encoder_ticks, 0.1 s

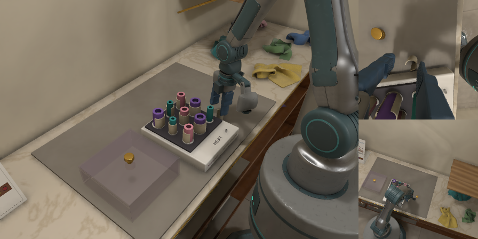R joints 39 23 133 0 25 -83, 333 -243 63, 0 0 -100, -70 71 0, 53. Torso joints 151. Camera 239 601 727, 23 -73 -65, -95 -31 1
2488,2307,3557,2046,2327,1101,53,151

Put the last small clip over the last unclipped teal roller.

2488,2334,3557,2046,2299,1102,53,151
